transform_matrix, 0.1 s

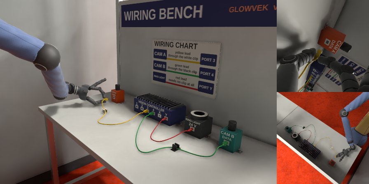R 964 -175 56, 87 -37 -33, 43 24 87, 68, tips 0 -29 180, 15 127 155, -15 -3 166. Base. Camera 184 -1449 518, 63 73 -28, 76 -65 1
matrix: 0.244 0.432 0.868 0.964 0.896 0.243 -0.372 -0.175 -0.372 0.868 -0.328 0.056; gripper: 0.068; thumb: 0.000 -0.029 0.180; index: 0.015 0.127 0.155; middle: -0.015 -0.003 0.166
base: 0.000 0.000 0.000

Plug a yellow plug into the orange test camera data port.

matrix: 0.318 0.440 0.840 0.987 0.822 0.314 -0.476 -0.169 -0.473 0.841 -0.262 0.056; gripper: 0.053; thumb: 0.000 -0.018 0.177; middle: -0.015 -0.016 0.158
